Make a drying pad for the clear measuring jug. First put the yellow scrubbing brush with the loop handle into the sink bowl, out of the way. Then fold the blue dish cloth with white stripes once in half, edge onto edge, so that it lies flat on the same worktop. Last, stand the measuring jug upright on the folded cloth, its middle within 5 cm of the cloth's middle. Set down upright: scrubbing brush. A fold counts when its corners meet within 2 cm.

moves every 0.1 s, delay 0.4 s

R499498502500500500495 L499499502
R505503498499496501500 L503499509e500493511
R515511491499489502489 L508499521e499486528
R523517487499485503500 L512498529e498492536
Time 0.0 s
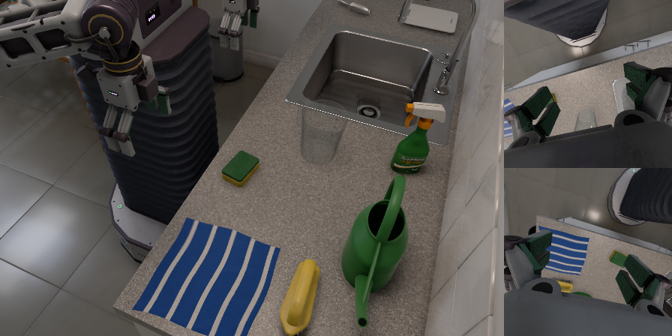C549 R446636391500600500539500592112e348602394 L489650498500600501540499592112e531616587

R525519487498484504495 L513498531e496500534
R525519486498483504500 L513498532
R524520486498482504494 L512498532
R525519485497482504500 L512497533
R525518485497483504494e536529493 L512498532
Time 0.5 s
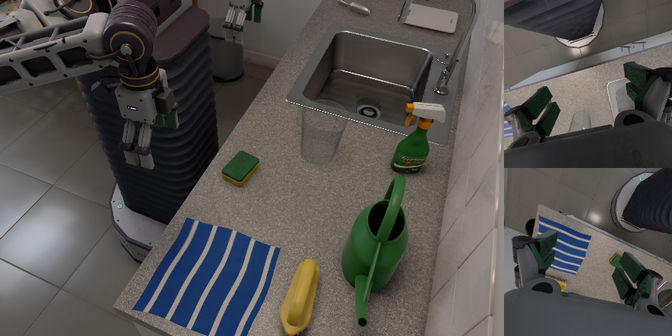C549 R453641386496600499523502597099e356608389 L493650507499600500540500592112e530613596

R526517485497483504500e533517495 L513499532
R527516485497482503494e533510496 L513498532
R527515485497482503500e532512498 L513499533
R528513484498483503495e533511499 L513498532
R528512483498483503500e533508500 L513498532
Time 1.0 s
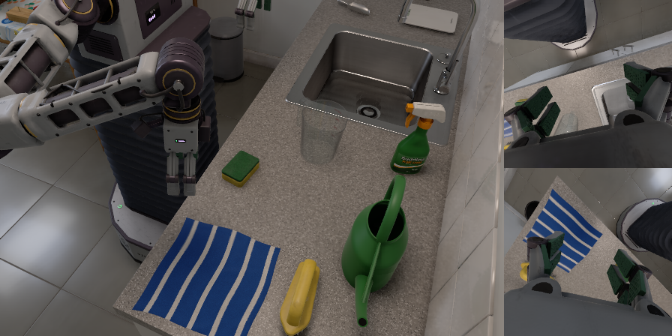C549 R467652378490599494491505599085e376627383 L500650524499600500540500592112e525614617

R528512484497483503494e532504500 L511500532
R529510484497482503500e532500501 L512498532
R529508483497482503500e532500502 L513498532
R530507483497482503500e533503504 L513498531
R530507483497483503500e534505506 L511499530
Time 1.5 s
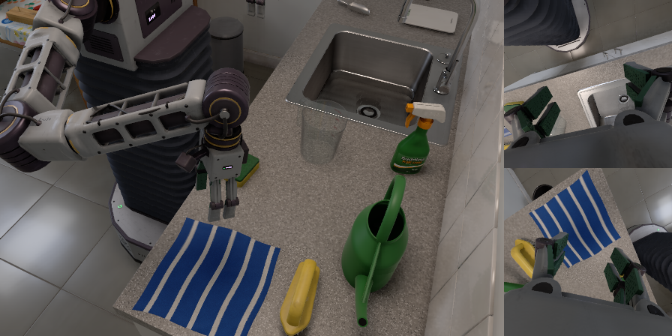C549 R483661369486598487459506591072e392632382 L507650541499600500540500592112e516616636

R530507483497483503500e533500506 L510498527
R530508483498482503503 L509498523
R530508482498482503500 L505499515
R530506482497483503497 L502498506
R529508482497483503500
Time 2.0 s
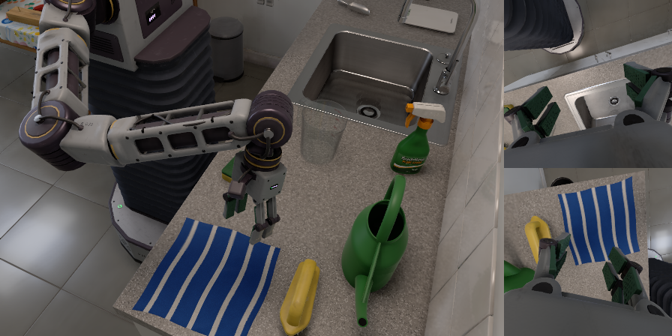C549 R499667359485597479432505573068e409633384 L514649557499600500540500592112e501616653

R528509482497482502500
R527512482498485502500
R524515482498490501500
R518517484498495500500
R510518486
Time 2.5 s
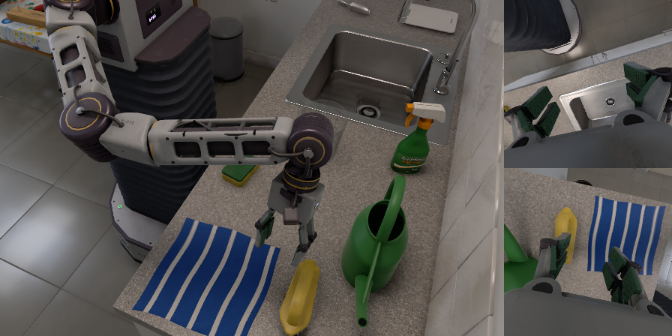C549 R516673350486595472412501547067e425632388 L516649562499600500540500592112e496616657

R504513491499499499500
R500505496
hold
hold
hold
